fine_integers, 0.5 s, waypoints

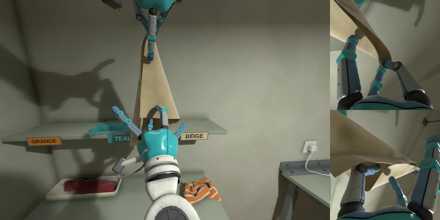R 455 29 1249, 87 17 47, -35 -45 82, 30, tips 0 -22 123, 96 0 109, 0 22 123, -96 0 109. L 488 32 1469, 93 16 -34, -14 99 8, 0, tips 0 3 124, 75 0 122, 0 -4 127, -75 0 122. Base. Head 0 12. Camera 169 0 1327, 98 0 -21, 0 -100 0
45525,2943,124917,9980,8314,19011,3044,0,-2198,12308,9594,0,10869,0,2186,12297,-9590,0,10853,48789,3223,146864,-760,19251,1703,0,0,332,12409,7537,0,12166,0,-407,12707,-7504,0,12185,0,0,0,-15,2106

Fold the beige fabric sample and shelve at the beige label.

45767,3323,126740,9986,8315,19016,3073,0,-2189,12309,9551,0,10934,0,2197,12313,-9632,0,10818,48748,3215,146884,-768,19245,1706,0,0,-2798,9692,7619,0,12114,0,4370,8204,-7604,0,12187,-78,-1,0,-12,2126
